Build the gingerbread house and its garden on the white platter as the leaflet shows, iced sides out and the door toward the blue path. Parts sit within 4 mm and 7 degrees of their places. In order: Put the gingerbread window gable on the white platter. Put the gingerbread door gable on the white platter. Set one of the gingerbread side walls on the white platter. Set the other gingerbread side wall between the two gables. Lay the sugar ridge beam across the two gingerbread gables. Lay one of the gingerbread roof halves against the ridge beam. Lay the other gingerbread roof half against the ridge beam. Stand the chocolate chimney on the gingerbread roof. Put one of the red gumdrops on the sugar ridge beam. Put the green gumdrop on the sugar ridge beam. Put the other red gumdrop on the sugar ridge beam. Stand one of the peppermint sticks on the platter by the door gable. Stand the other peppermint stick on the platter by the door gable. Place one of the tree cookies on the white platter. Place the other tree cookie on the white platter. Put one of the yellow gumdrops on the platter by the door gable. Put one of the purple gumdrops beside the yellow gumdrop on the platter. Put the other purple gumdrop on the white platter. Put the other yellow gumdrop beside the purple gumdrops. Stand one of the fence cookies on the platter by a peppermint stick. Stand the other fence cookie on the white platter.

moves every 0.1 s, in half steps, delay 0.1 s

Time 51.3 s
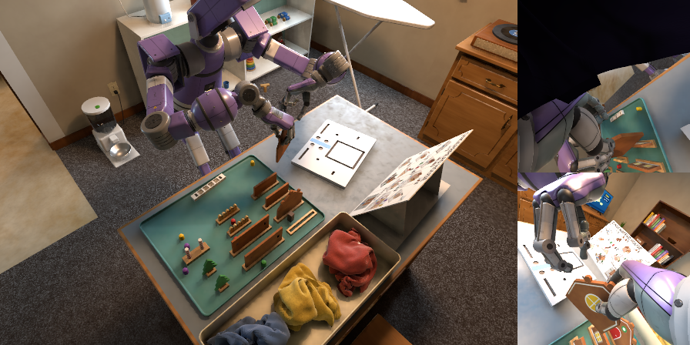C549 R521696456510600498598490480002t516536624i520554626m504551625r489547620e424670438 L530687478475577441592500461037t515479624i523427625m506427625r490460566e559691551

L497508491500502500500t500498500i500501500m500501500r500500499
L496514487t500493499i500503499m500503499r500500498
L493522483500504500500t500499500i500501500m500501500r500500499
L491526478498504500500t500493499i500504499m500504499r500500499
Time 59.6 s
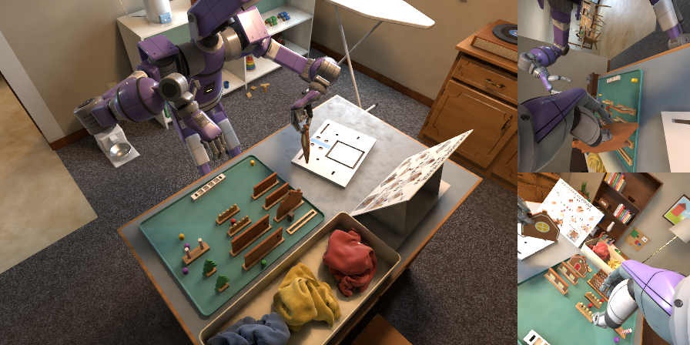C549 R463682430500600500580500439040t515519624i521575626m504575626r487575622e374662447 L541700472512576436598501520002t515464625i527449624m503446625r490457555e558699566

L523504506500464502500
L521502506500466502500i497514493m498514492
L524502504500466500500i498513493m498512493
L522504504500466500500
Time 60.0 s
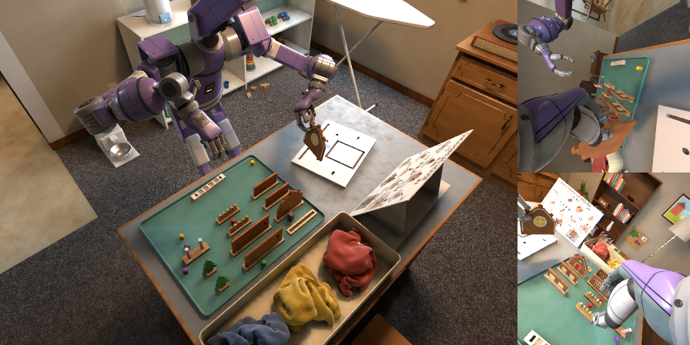C549 R463682430500600500579500439040t515519624i521575626m504575626r487575622e374662446 L546701474527576441590502545002t517464625i523447625m508448624r490457555e558700573

L521504506500464500500t503466484i497514493m496511494
L521502506500466502500
L523504506500466502500
L524506504500466500500i498516493m500516490
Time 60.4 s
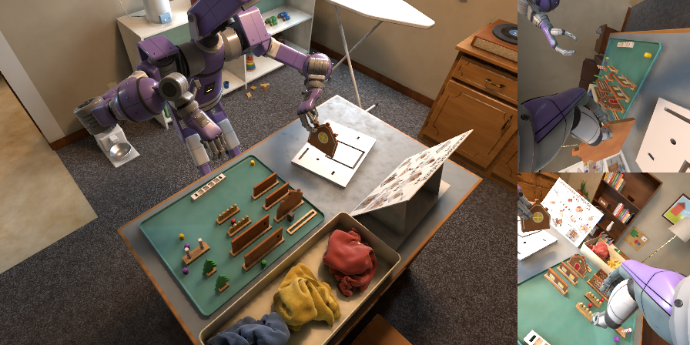C549 R463682430500600500579500439040t515519624i521575626m504575626r487575622e374662446 L552702475541576450575503566002t517462624i522445625m504447625r490457555e558700576

L524506502500466500500t502469485
L527506498500466500500
L527506496498466500500
L527506496498464500500
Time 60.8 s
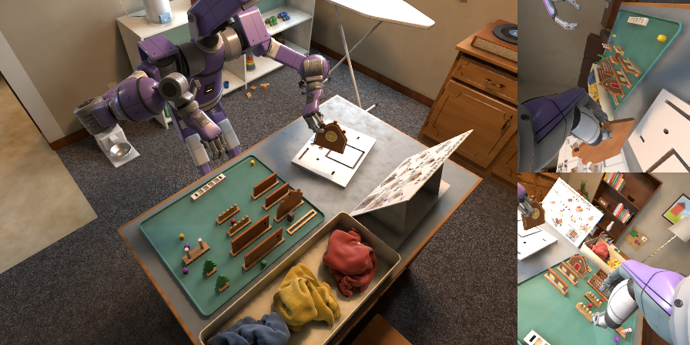C549 R463682430500600500579500439040t515519624i521575626m504575626r487575622e374662446 L558703476552577462556503583002t517462624i522444625m505447624r490457555e558701576

L525508496500464500500
L523508494500466500500
L526508492500466500500
L528506490500466500500t500469485m500515491
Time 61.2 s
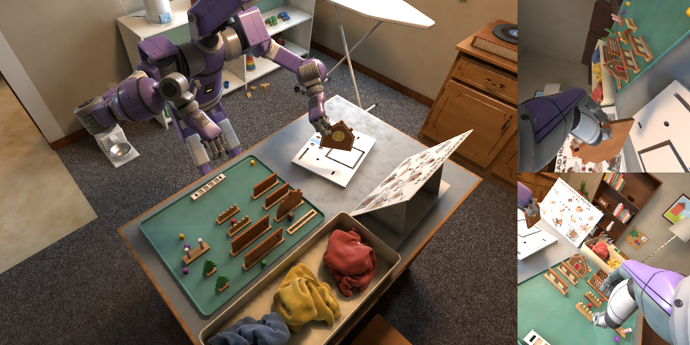C549 R463682430500600500579500439040t515519624i521575626m504575626r487575622e374662446 L564705475559577476533504594002t517462624i522444625m505447624r490457555e556703572

L528506490500466498500
L528508488500464498500
L528508488500464500500
L529508486500466500500
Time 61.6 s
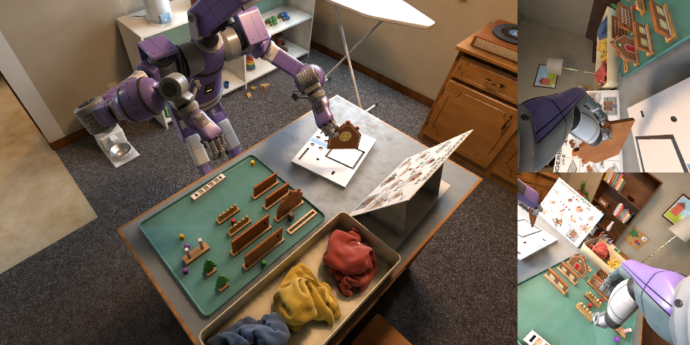C549 R463682430500600500579500439040t515519624i521575626m504575626r487575622e374662446 L570707473564577493507504600002t516462624i522444625m505447625r490457555e555705565

L528510488500466498500
L528508488500466498500
L529510486500466500500
L529510484500466500500
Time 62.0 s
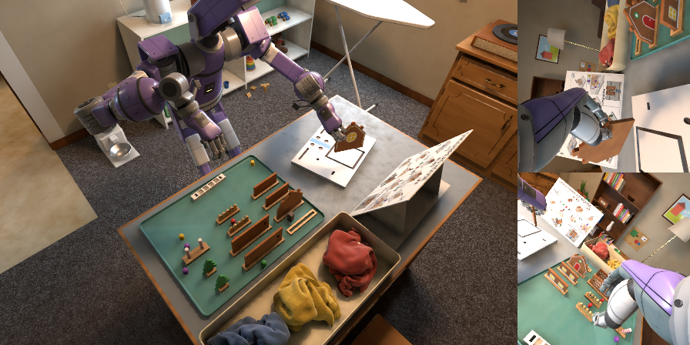C549 R463682430500600500579500439040t515519624i521575626m504575626r487575622e374662446 L576708472564577507484503599002t516462624i522444625m505447625r490457555e552706556

L531510485500464498500t499469485
L533506487500466498500
L532506489500466500500
L533506487500466500500
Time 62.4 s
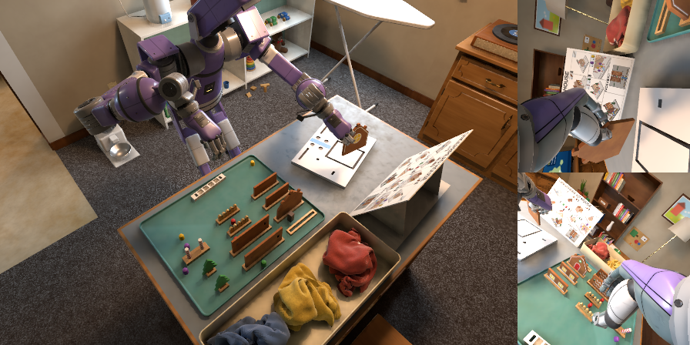C549 R463682430500600500579500439040t515519624i521575626m504575626r487575622e374662446 L582710469560577523460503591002t516462624i522445625m505447625r490457555e550705547

L531508487500466498500
L529508486500466498500
L529508486500466500500
L531512487498466500500t498469485
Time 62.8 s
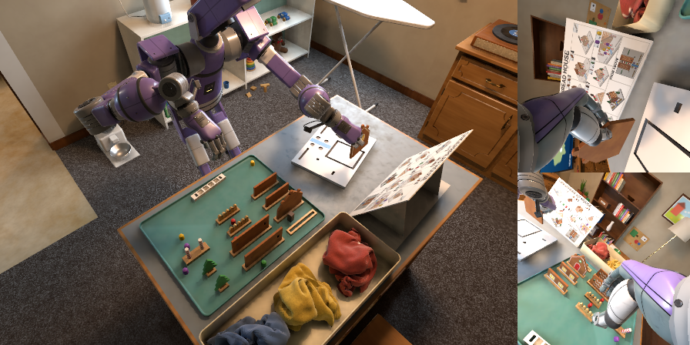C549 R463682430500600500579500439040t515519624i521575626m504575626r487575622e374662446 L589712467552577538438503578002t516462624i522445625m505447625r490457555e547702537

L528526488498470498500
L522540489500476498500
L513546492500486500500
L507546497
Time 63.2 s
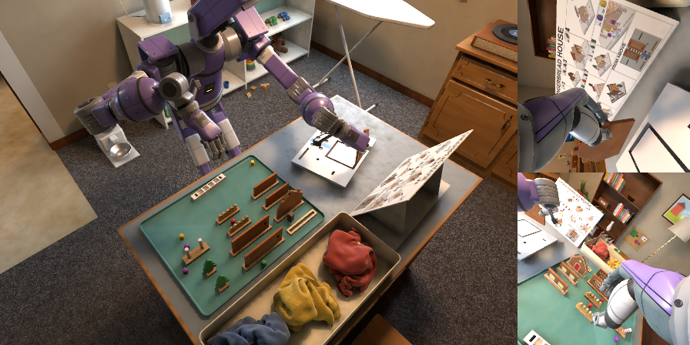C549 R463682430500600500579500439040t515519624i521575626m504575626r487575622e374662446 L595718465541577549421504561002t516462624i522445625m505447625r490457555e543699528

L502534500
L500520502
hold
hold
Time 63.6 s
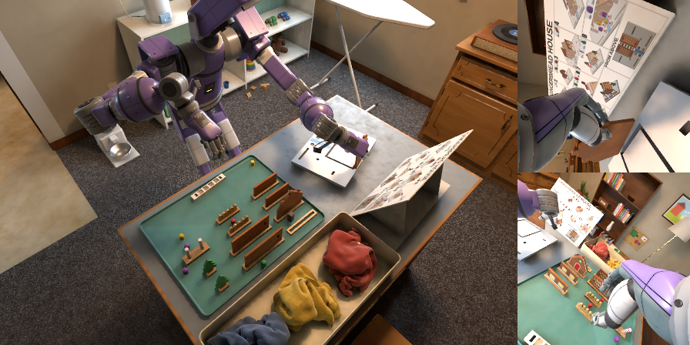C549 R463682430500600500579500439040t515519624i521575626m504575626r487575622e374662446 L595725465541577549420504560002t515462624i522445625m505447625r490457555e541701528

hold
L502502500502500500500
L502504502504502503500t497469485i498515494
L500504502505504505500
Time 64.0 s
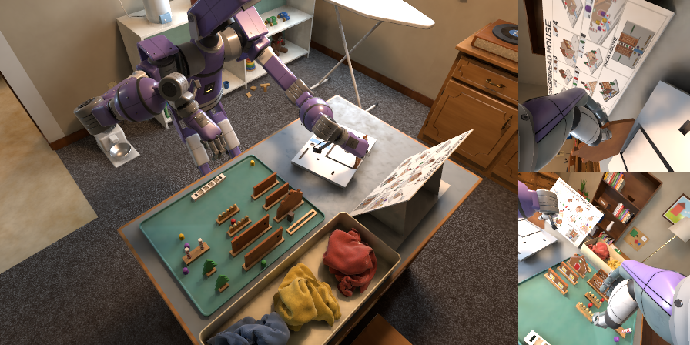C549 R463682430500600500579500439040t515519624i521575626m504575626r487575622e374662446 L595725465541577550420503561002t515462624i522445625m505447625r490457555e541701528

L502506502507504507500
L502508502507504507500
L501508504507506507500
L503508505505506505500
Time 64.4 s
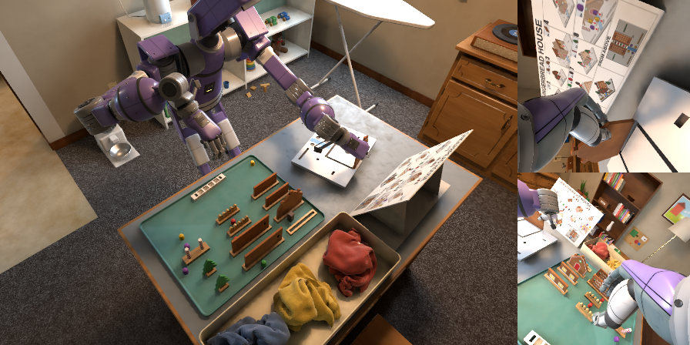C549 R463682430500600500579500439040t515519624i521575626m504575626r487575622e374662446 L595727466539576552423496563002t515462624i520445625m505447625r490457555e541700528

L502506502505504505500
L502504502
L500504500502502502500
hold
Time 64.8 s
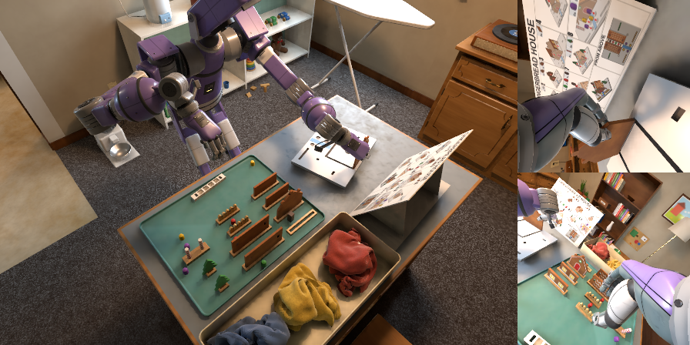C549 R463682430500600500579500439040t515519624i521575626m504575626r487575622e374662446 L596728466538576553424492565002t515462624i520445625m505447625r490457555e542700528

hold
hold
hold
Lt497469485
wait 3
L500502500
L500500500
L498500498502500502500
L498498498
L496498497502500502500
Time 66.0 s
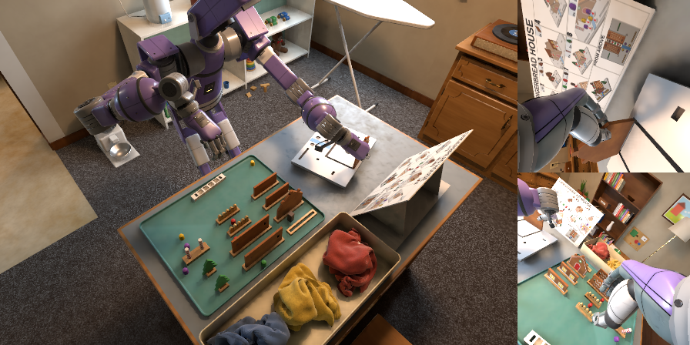C549 R463682430500600500579500439040t515519624i521575626m504575626r487575622e374662446 L596727466537576554425491565002t514462624i520445625m505447625r490457555e542700528

L498498498502500502500
hold
hold
Lt497469485m500516491
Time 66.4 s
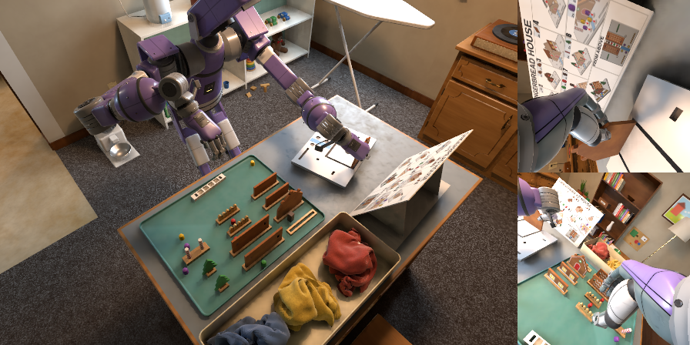C549 R463682430500600500579500439040t515519624i521575626m504575626r487575622e374662446 L595727466536576554425489565002t514462624i520445625m505446625r490457555e541699527

hold
hold
L500500498502500502500t496473487i500512495m499514492
L503500496503500505500t496476489i501510496m499513493
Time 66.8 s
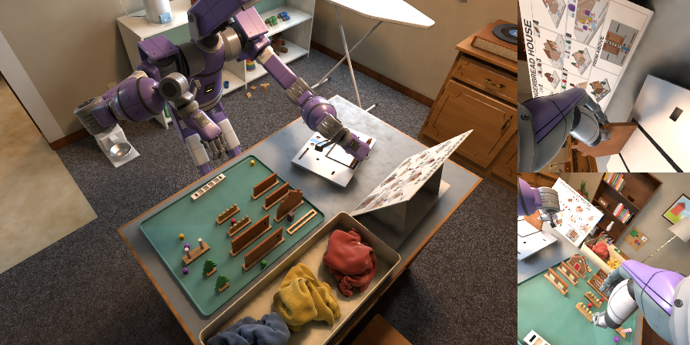C549 R463682430500600500579500439040t515519624i521575626m504575626r487575622e374662446 L595727466536576554425489565002t512462624i521446625m506445625r490457555e541699527

L507500495505498505500t497478491i501508497
L509500495505496507500t499479492i500507497m504515492
L507498495507496509500t500480493m503514493
L507500495507498509500t500481493i499505498m502513494
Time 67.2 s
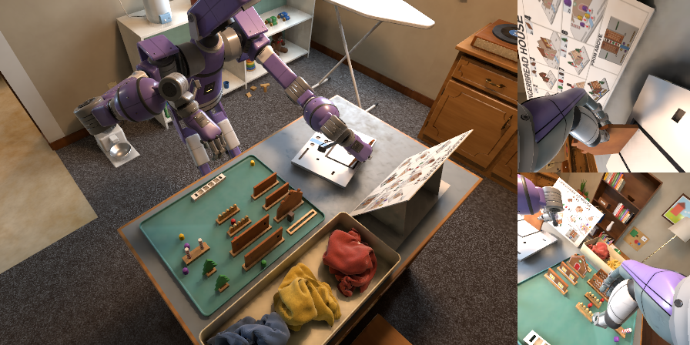C549 R463682430500600500579500439040t515519624i521575626m504575626r487575622e374662446 L596727465531575558424483563002t510463624i523447624m503445625r490457555e541696524

L505500495505498507500m501512494
L505500497503498505500m498510495
Lt501482493i499504498
hold
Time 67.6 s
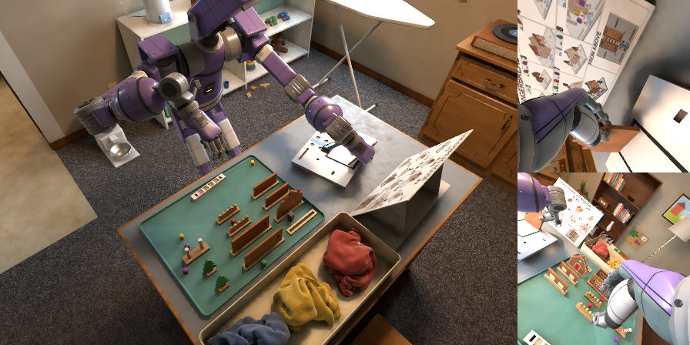C549 R463682430500600500579500439040t515519624i521575626m504575626r487575622e374662446 L597727464527575561424477561003t511463624i523447624m507444626r490457555e539690519

Lt502482493m499512494
hold
hold
hold
hold
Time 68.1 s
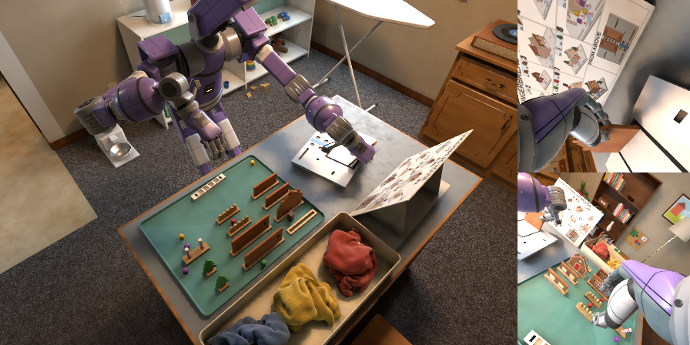C549 R463682430500600500579500439040t515519624i521575626m504575626r487575622e374662446 L597727464527575561424477561003t512463624i523446624m507444626r490457555e539690519

Lt503482494
L502500498498500498500
L502502498499498496500
L500504498499498494500
L498502498499500494500
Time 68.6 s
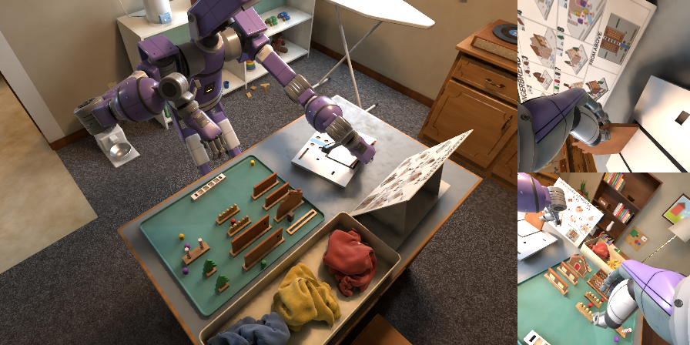C549 R463682430500600500579500439040t515519624i521575626m504575626r487575622e374662446 L598728464528575560424479561003t513463624i523446625m507444626r490457555e539690519

L500502500499500494500
L502502500499498494500
L500502500499498494500t502483494
L500502498499500496500
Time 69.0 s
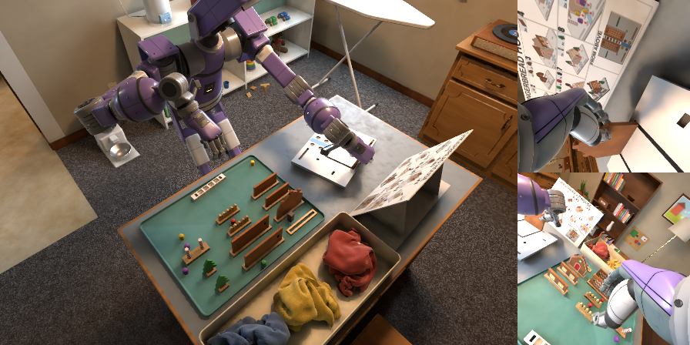C549 R463682430500600500579500439040t515519624i521575626m504575626r487575622e374662446 L598728464531574560422483561003t514463624i523445625m507445626r490457555e539692520

L500502498499500496500
hold
L500502500t503483494m498512494
hold
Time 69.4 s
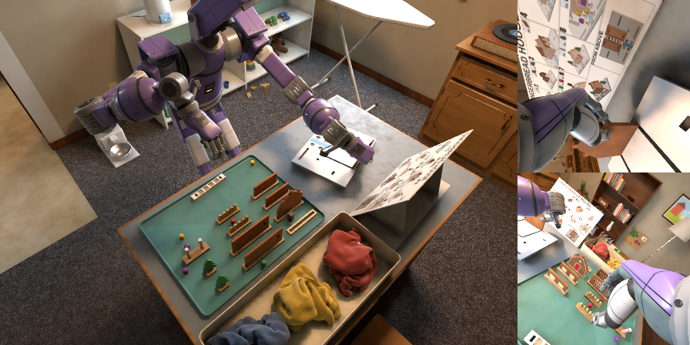C549 R463682430500600500579500439040t515519624i521575626m504575626r487575622e374662446 L598728464533573560422486561003t514463624i523445625m507445626r490457555e539693520

hold
hold
hold
L500500498500498498500
L503500496500496498500
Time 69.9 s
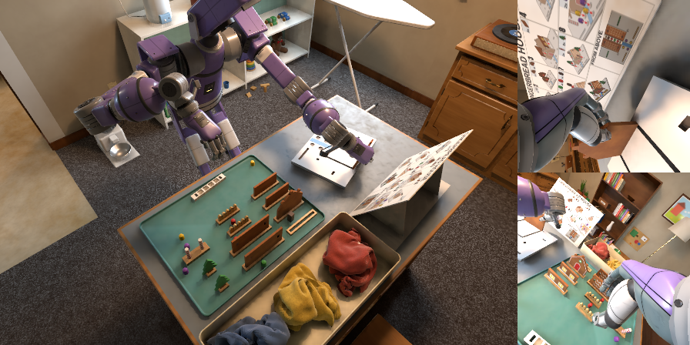C549 R463682430500600500579500439040t515519624i521575626m504575626r487575622e374662446 L598728464533573560422486561003t514463625i523445625m506445626r490457555e539693520

L503500496501494496500
L502500498499494496500t504482493m499512493
L502500500497496495500
L500500502497498493500
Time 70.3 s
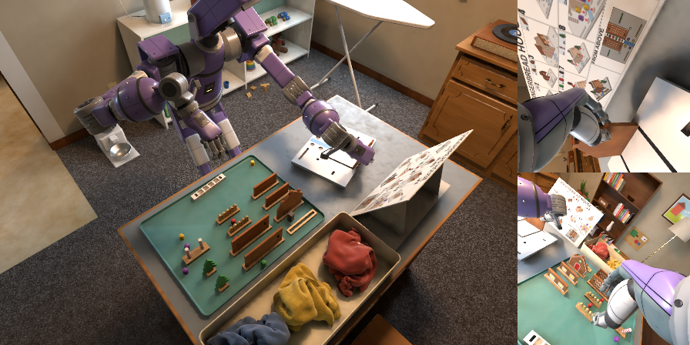C549 R463682430500600500579500439040t515519624i521575626m504575626r487575622e374662446 L598729463532573561419487558003t514463625i523445625m506445626r490457555e538691518

L497502504497500493500
L495502503495500493500
L495502503495500493500
L493500503497500493500
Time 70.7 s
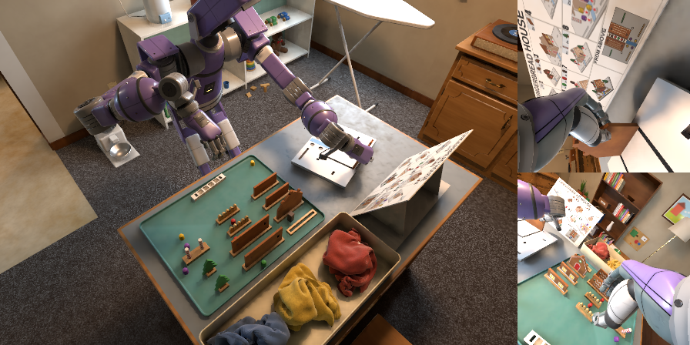C549 R463682430500600500579500439040t515519624i521575626m504575626r487575622e374662446 L598729464535573559418493557003t514463624i523446625m506445626r490457555e538694521

L493500503497500493500
L495502503495500493500
L495504503495500493500
L493504503497502493500
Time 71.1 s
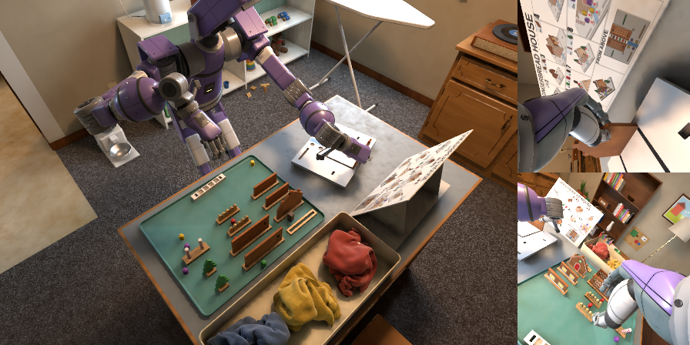C549 R463682430500600500579500439040t515519624i521575626m504575626r487575622e374662446 L597729464539573556418498558003t514463624i523446625m506445625r490457555e539698524

L493502503497502493500t506482493m500513493e508510515
L495504505497502495500
L495504505497500495500
L495506503497500495500
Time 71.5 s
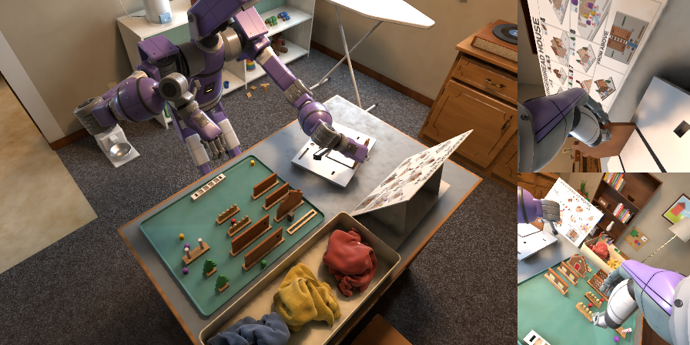C549 R463682430500600500579500439040t515519624i521575626m504575626r487575622e374662446 L596730465543573554419503559003t515463624i523445625m508445625r490457555e540701527

L498506502497500495500
L498506500
L498508500498500498500
L498508502498500498500
